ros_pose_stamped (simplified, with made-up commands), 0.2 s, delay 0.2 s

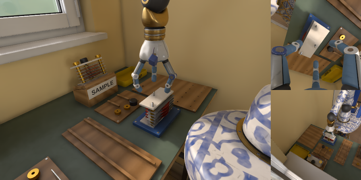R 390 -38 127, 1 0 -100, 100 1 1, 82, tips 0 -49 147, 43 25 147, -42 25 146. Base. Camera 149 348 365, 56 -67 -49, -78 -62 -5
pose: {position: {x: 0.3900, y: -0.0377, z: 0.1271}, orientation: {x: 0.705, y: 0.710, z: 0.003, w: 0.003}}
gripper: {position: 0.0824}
thumb: {thumb_x: 0.0000, thumb_y: -0.0495, thumb_z: 0.1468}
index: {index_x: 0.0426, index_y: 0.0246, index_z: 0.1467}
middle: {middle_x: -0.0425, middle_y: 0.0245, middle_z: 0.1465}
base: {forward: 0.0000, left: 0.0000, turn_left: 0.000}

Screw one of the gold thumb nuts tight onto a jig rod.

pose: {position: {x: 0.4460, y: -0.0011, z: 0.1322}, orientation: {x: 0.574, y: 0.819, z: 0.001, w: 0.001}}
gripper: {position: 0.0455}
thumb: {thumb_x: 0.0000, thumb_y: -0.0298, thumb_z: 0.1324}
index: {index_x: 0.0249, index_y: 0.0146, index_z: 0.1329}
middle: {middle_x: -0.0248, middle_y: 0.0146, middle_z: 0.1326}
base: {forward: -0.0002, left: 0.0000, turn_left: 0.000}
